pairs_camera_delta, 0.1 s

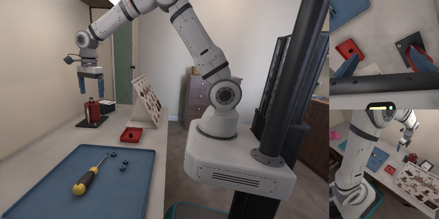R -338 -76 710, -6 95 32, -90 -19 40, 110. Base. Camera 1164, 6 -95 -31

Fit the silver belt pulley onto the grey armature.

position x=+15 y=+11 z=-29 rotation rx=-0.2 ry=+0.0 rz=-0.1 | base forward=+0 left=+0 turn_left=+0.0
